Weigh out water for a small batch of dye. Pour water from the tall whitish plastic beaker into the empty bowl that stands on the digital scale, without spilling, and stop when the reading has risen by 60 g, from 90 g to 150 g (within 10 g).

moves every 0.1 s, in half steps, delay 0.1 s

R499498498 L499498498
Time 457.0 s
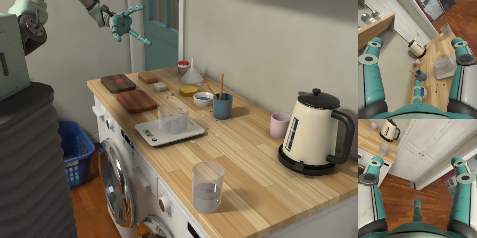C527 R406559343596517520523483404142t500418647i571541647m429541647e298596342 L462573573567507426427525436142t500582647i571459647m429459647e380519589

L504500492503500500500
L511504480506500501500t500499500
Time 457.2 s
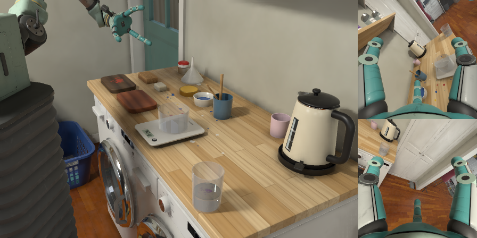C527 R406559343596517520523483404142t500418647i571541647m429541647e298596342 L462573572567507426427525436142t500582647i571459647m429459647e381519589

L523512459511502502500
L535520439517502503500i499501500m501501500
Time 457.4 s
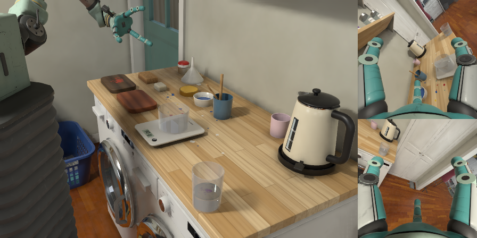C527 R406559343596517520523483404142t500418647i571541647m429541647e298596342 L463574571567509426427526437142t500581647i571459647m429459647e381519589

L549530417522502504500
L560536401528502505500t500499500
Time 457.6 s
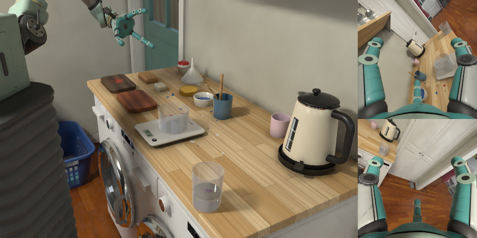C527 R406559343596517520523483404142t500418647i571541647m429541647e298596342 L467576564566514426426529439142t500581647i570460647m430460647e384517588

L568542391529502506500i499500500m501500500
L570546387531504505500i499500500m501500500
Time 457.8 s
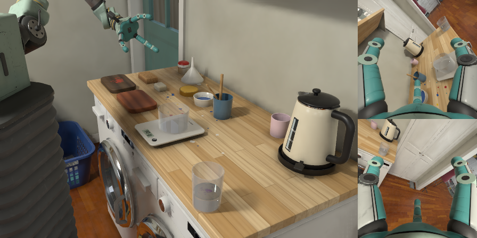C527 R406559343596517520523483404142t500418647i571541647m429541647e298596342 L472580556566521427425533442142t500580647i570460647m430460647e389515587

L571550386529504506500
L570552387528504505500t500499500
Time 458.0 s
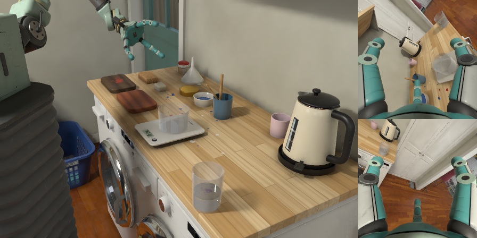C527 R406560343596517520523483404142t500418647i571541647m429541647e298596342 L478584547564527428424537446142t500580647i569460647m431460647e394515586

L570554387524504503500t500497501i496502501m504502501
L569556390521504502500t500499500i500501500m501500500
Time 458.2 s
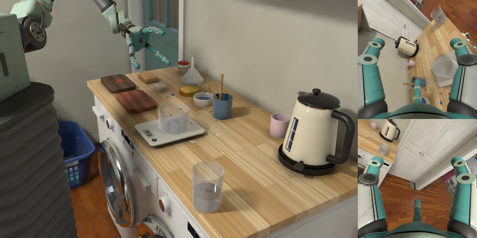C527 R406560343596517520523483404142t500418647i571541647m429541647e298596342 L483588540563532430423539449142t500579647i569460647m431460647e397516587

R497498502 L569558390517504500500t500498501i497502501m503502501
L569560393514504500500t500501499i501500499m499500499
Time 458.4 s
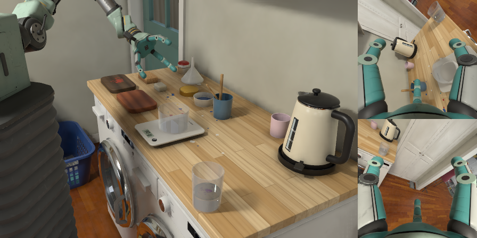C527 R406560343596517520523483404142t500418647i571541647m429541647e298596342 L490594529562537431422542453139t500578647i567461647m433461647e406524589

L566562392509504496500t500498501i497501501m503502501
L566564392504502495500t500494501i491505502m508505502
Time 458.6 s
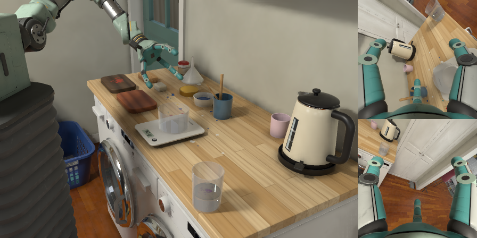C527 R406560343596517520523483404142t500418647i571541647m429541647e298596342 L495599520561539431422544455138t500578647i567462647m434462647e412535592

L559562392498500494500t500498501i497501501m503502501
L551558393494496492500t500501499i503499499m497499499
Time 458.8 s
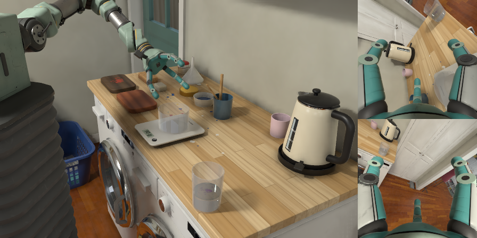C527 R406560343596517520523483404142t500418647i571541647m429541647e298596342 L500605511561539431422545456128t500574648i561464649m438464649e416554595

L544548386491492491500i505497498m495497498
L538538377493486493500
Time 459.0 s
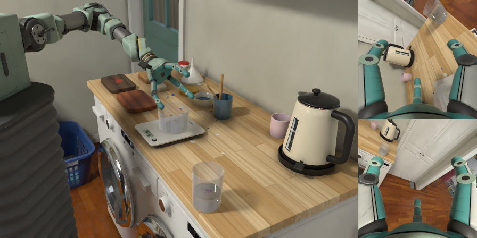C527 R406559343596517520523483404142t500418647i571541647m429541647e298596342 L504609503563536431424546455135t500576647i565462647m435463647e419576593

L533526366495482496500t500500499m499499499
L528516360500480500500
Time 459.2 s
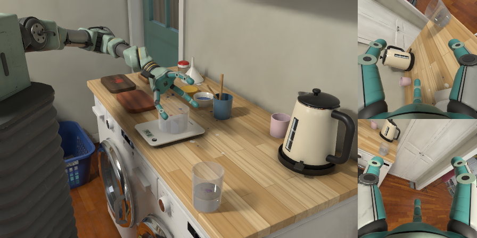C527 R406559343596517520523483404142t500418647i571541647m429541647e298596342 L507612492566534433426546451137t500577647i566462647m434462647e423597585

L523510356506480505500t500499500i499501500m501500500
L522504355511480509500
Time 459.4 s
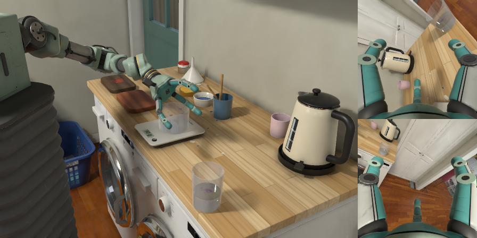C527 R406560343596517520523483404142t500418647i571541647m429541647e298596342 L509614481569535437428545447137t500576646i566462647m434462647e429611574

L521498356518482515500t500497501i497502501m503502501
L521496356523484518500t500493501i493504502m508505502
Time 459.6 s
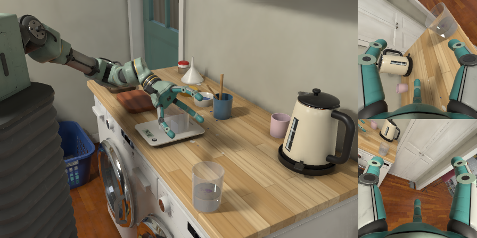C527 R406560343596517520523483404142t500418647i571541647m429541647e298596342 L512614469571539442430545445135t500575647i565463647m435462647e438618560

L520494359526486523500t500498501i497501501m503502501
L521496363531488527500t500494501i491505502m509505502
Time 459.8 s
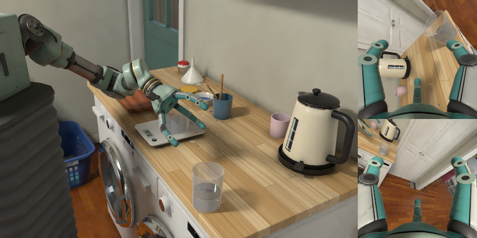C527 R406560343596517520523483404142t500418647i571541647m429541647e298596342 L513614458571547447429544445125t500571647i561465648m439465648e447620545

L519494374533492533500t500502499i501499499m499499499
L517496392534496535500t500497500i496502500m504503500
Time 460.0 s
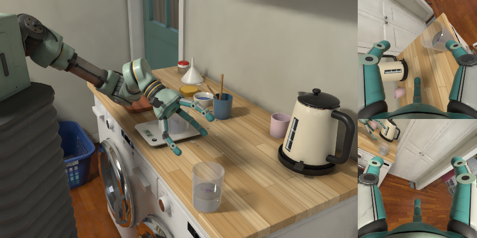C527 R406560343596517520523483404142t500418647i571541647m429541647e298596342 L515615447568557454427543447120t500570648i558466649m442466649e455618531

L515498414534500537500t500503499i505497498m495497498
L513500435529504538500
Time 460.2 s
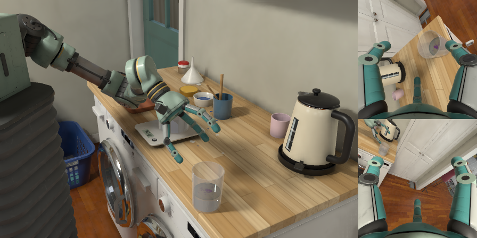C527 R406560342596517520523484404142t500418647i571541647m429541647e298596342 L516615441563565458424541449121t500570647i559466648m442466648e459616524

L509502454527508538500
L508504473521510537500
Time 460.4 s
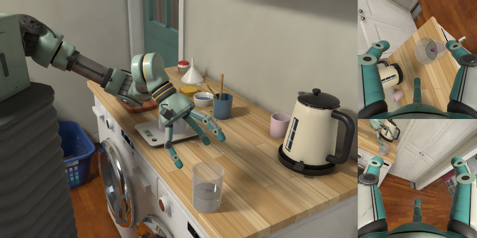C527 R406560342596517520523483404142t500418647i571541647m429541647e297596342 L517616435553577465419535454128t500572647i562464647m438464647e465607512

L504504488516510533500i500500499
L502502499511508526500
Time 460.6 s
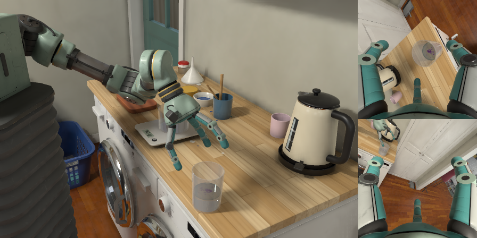C527 R406560343596517520523483404142t500418647i571541647m429541647e297596342 L518617433545583468414530458129t500573647i563464647m437464647e468603508

L501500504507506517500t500499500
L499500506504504509500
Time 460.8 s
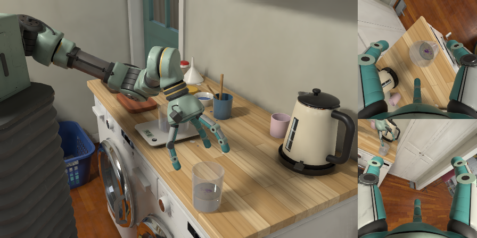C527 R406560343596517520523483404142t500418647i571541647m429541647e297596342 L518617433539587469412526461129t500573647i562464646m437464647e469600507

hold
hold
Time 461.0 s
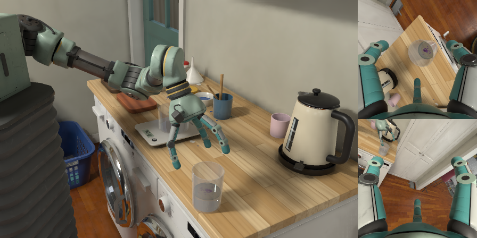C527 R406560343596517520523483404142t500418647i571541647m429541647e297596342 L518617433537588469411524462128t500572647i562464646m437464647e469600507

Li500500501
hold
L500496503
hold
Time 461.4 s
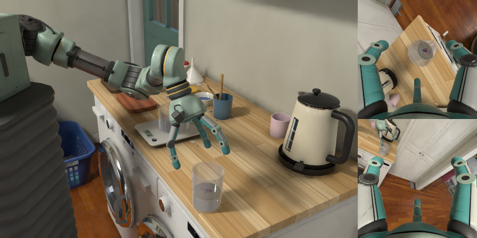C527 R406560343596517520523483404142t500418647i571541647m429541647e297596342 L518617433537588470411524462128t500572647i562464647m437464647e469600507

L500500503t500499500i498501500m502502500
L501508502t500489501i487508502m514508502
L504522499t500496500i497502500m504503500
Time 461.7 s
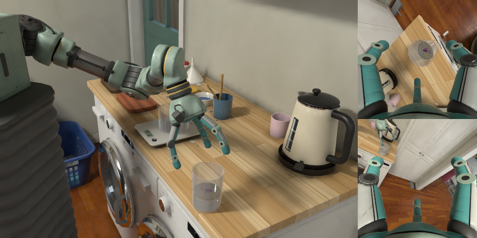C527 R406560343596517520523483404142t500418647i571541647m429541647e297596342 L518618433537588469411524462121t500569647i559466647m441466647e469600507

L509538496t500498499i498501499m502501499
L513554494t500501499i500500499m500500499
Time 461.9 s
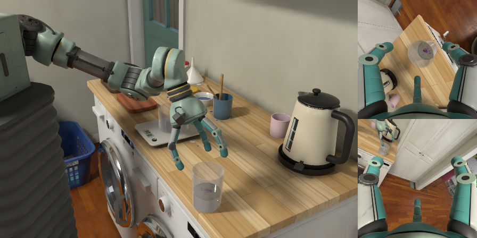C527 R406560343596517520523483404142t500418647i571541647m429541647e297596342 L519620433537588470411524462115t500566647i556467647m444468647e468601506

L514568492
L514572492t500496500i497502500m504502500
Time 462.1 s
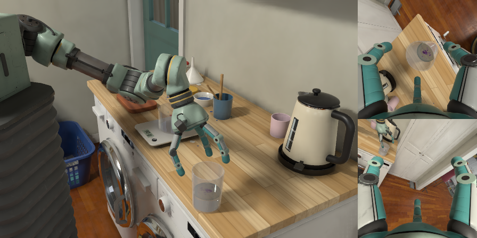C527 R406560343596517520523483404142t500418647i571541647m429541647e297596342 L520625432537588470411524462114t500566646i556468647m444468647e467604505

L513570494t500498500i499501500m502501500
L510558493t500491501i490506501m511506501
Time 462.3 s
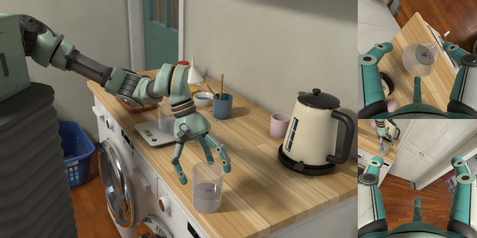C527 R406560343596517520523483404142t500418647i571541647m429541647e297596342 L521630431537588470411524462111t500564646i555468647m446469647e466606505

L508546494t500498500i499501500m502501500
L505530497t500497500i497501500m502501500
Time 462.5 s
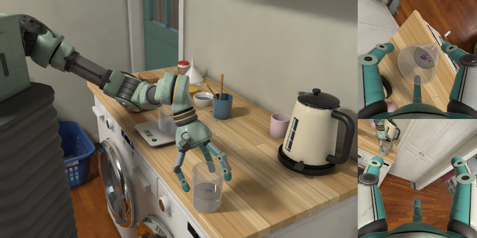C527 R406560343596517520523483404142t500418647i571541647m429541647e297596342 L522636431537588470411524462100t500560647i550471648m451472647e465609504

Lt500499499i500500499
L498506501t500497500i494503500m506504500
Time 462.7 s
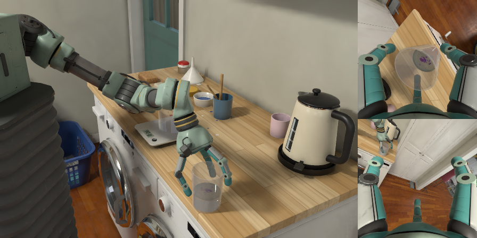C527 R406560343596517520523483404142t500418647i571541647m429541647e297596342 L522638430537588470411524462101t500560647i550471647m450471647e464610504

Lt500485500i480512498m520512498
Lt500495501i496502500m504502500
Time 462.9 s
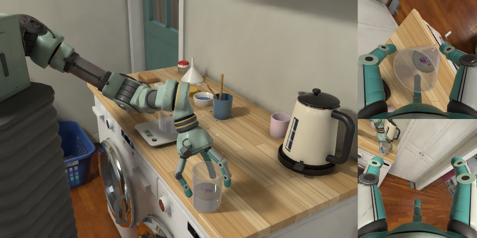C527 R406560343596517520523483404142t500418647i571541647m429541647e297596342 L522638430537588470411524462089t500555647i544474647m456475647e464610504

Lt500491500i494504500m497498500
Lt500500499i495503499m506504499
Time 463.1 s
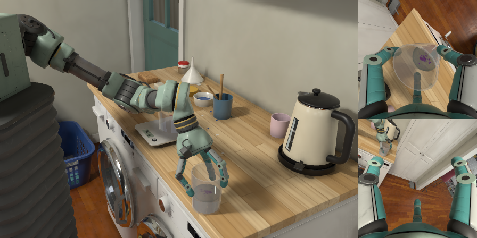C527 R406560343596517520523483404142t500418647i571541647m429541647e297596342 L522638430537588469411524462084t500552647i541476647m457475647e464610504

Lt500489498i480512495m522513495
Lt500480496i469518489m534520489
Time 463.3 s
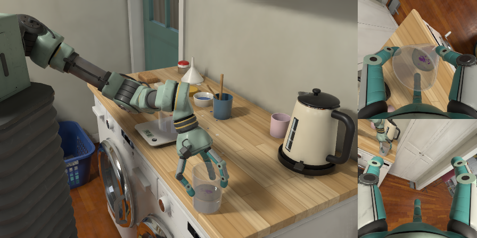C527 R406560342596517520523483404142t500418647i571541647m429541647e297596342 L522638430537588470411524462079t500552646i538479646m459476646e464610504

Lt500474495i467518487m535520488
Lt500474495i469516488m533519488
